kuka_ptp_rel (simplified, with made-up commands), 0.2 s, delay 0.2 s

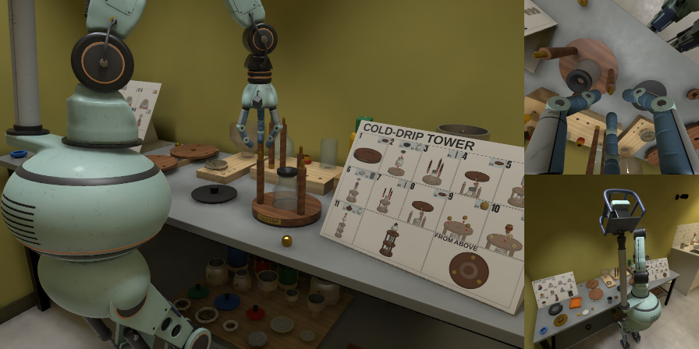R joints 35 14 133 10 27 -133, 272 -201 201, 1 0 -100, 0 100 0, 37, tips 0 -26 147, 23 13 147, -23 13 147. Torso joints 280. Base. Camera -582 -761 473, 79 51 -34, 54 -84 0

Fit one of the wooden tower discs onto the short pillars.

PTP_REL {A1 -7.04, A2 -1.83, A3 2.41, A4 -1.98, A5 -1.40, A6 7.38}
GRIP(44.6)
SET_thumb({thumb_x 0.0, thumb_y -3.4, thumb_z 0.0})
SET_index({index_x 3.1, index_y 1.1, index_z 0.0})
SET_middle({middle_x -3.1, middle_y 1.1, middle_z 0.0})
